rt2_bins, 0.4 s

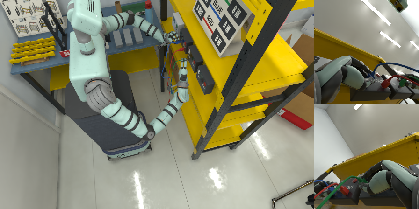R 506 -37 1064, 30 95 9, 6 -12 99, 9, tips 14 30 104, 18 51 105, 3 53 105. L 520 127 1065, 23 -97 7, 1 -7 -100, 8, tips 15 -31 103, 18 -51 105, 4 -52 105. Base. Camera 229 -717 1829, 8 50 -86, 97 -23 -5

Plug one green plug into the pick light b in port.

0 128 128 128 128 128 128 255 128 128 128 128 128 128 128 128 128 129 128 127 128 128 128 255 128 127 128 128 129 127 129 128 127 128 128 128
